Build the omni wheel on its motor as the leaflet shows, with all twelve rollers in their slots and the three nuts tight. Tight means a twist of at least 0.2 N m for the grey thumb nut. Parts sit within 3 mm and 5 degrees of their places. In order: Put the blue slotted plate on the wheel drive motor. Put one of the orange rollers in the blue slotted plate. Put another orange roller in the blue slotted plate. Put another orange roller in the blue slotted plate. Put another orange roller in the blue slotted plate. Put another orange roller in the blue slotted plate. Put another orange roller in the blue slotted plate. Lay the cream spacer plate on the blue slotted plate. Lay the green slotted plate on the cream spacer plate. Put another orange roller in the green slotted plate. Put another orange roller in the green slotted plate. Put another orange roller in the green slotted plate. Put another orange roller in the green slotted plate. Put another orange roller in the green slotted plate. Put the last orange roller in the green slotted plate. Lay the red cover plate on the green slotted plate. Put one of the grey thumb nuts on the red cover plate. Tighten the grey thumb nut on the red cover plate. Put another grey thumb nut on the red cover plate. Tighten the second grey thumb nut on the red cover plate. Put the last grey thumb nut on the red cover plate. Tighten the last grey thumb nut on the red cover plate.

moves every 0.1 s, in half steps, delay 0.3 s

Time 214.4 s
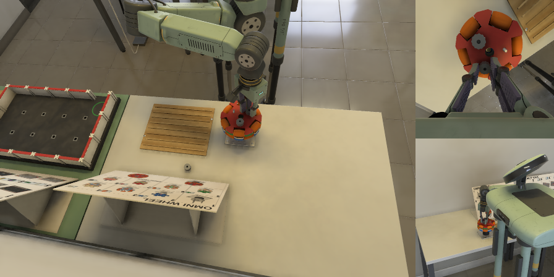C561 R510676370500600500447500585023e433617417

R498498502500540500500e500500500
hold
hold
R500498502500498500515
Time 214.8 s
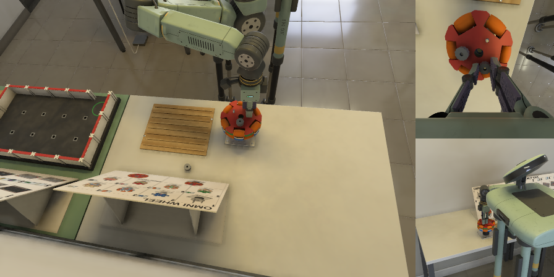C561 R510676370500600500512500599023e434614418

R500498502500498500509
hold
hold
R500500500502496500500
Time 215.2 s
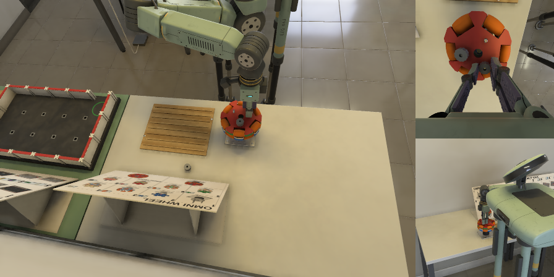C561 R510675370500600500513500599027e434614418

R500500500500460500500
R500502500500416500500
R500502500500388500500
R500500498500378500500e492564470
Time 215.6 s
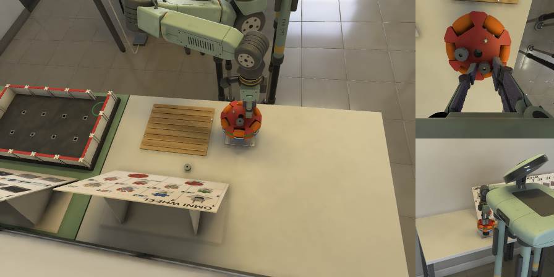C561 R510675370500600500510500600032e434615418

R500500498500380500500
R500502500500380502500e499526485
R500504500500380502500e500516492
R500502502500380500500e500500502
